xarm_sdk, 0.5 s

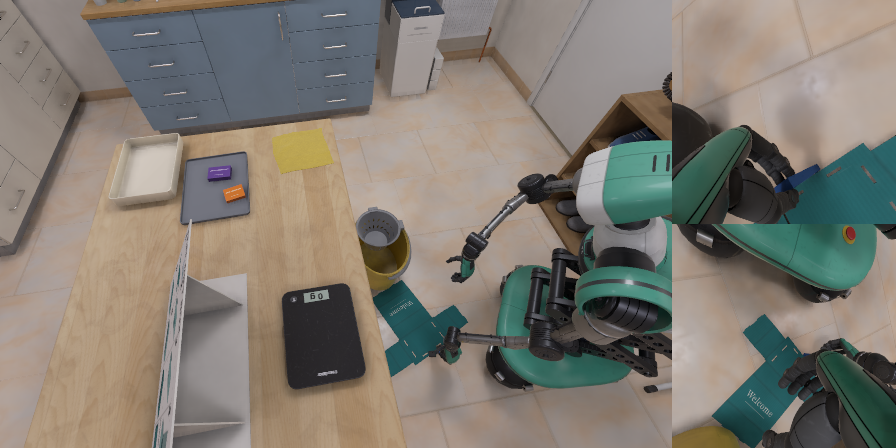R 488 -8 369, 56 -7 -83, -74 41 -53, 50, tips 15 14 124, 21 79 126, 4 79 126, -12 80 122, -27 82 110. L 405 271 119, 34 -30 -89, 76 -47 45, 10, tips 15 -33 124, 20 -58 126, 4 -58 126, -12 -50 122, -27 -52 109. Base. Camera 659 753 1657, 25 -49 -83, -90 -43 -2
right.set_servo_cartesian([488.1, -8.0, 368.8, -147.2, 10.0, -112.7])
right.set_gripper_position(447)
right.move_thumb(14.6, 13.9, 124.3)
right.move_index(20.8, 79.3, 125.7)
right.move_middle(3.9, 79.4, 125.5)
right.move_ring(-12.5, 79.7, 121.9)
right.move_little(-27.4, 82.3, 109.6)
left.set_servo_cartesian([405.2, 271.4, 119.3, 153.4, 4.1, 56.6])
left.set_gripper_position(92)
left.move_thumb(14.7, -32.8, 124.3)
left.move_index(20.4, -58.2, 126.0)
left.move_middle(3.6, -58.2, 125.9)
left.move_ring(-12.5, -49.5, 121.7)
left.move_little(-27.3, -51.6, 109.2)
base.move(0.0, 0.0, 0.0)

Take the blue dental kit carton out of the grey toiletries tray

right.set_servo_cartesian([488.0, -8.0, 368.7, -147.2, 10.0, -112.7])
right.move_thumb(14.6, 13.8, 124.3)
right.move_index(20.7, 79.4, 125.7)
right.move_ring(-12.5, 79.9, 121.9)
right.move_little(-27.0, 81.5, 109.5)
left.set_servo_cartesian([406.0, 270.6, 128.7, 153.0, 4.1, 56.7])
left.set_gripper_position(0)
left.move_thumb(15.7, -48.0, 119.5)
left.move_index(20.2, -49.0, 123.2)
left.move_middle(4.1, -52.4, 124.0)
left.move_little(-27.2, -51.6, 109.2)
base.move(0.0, -0.1, 0.0)
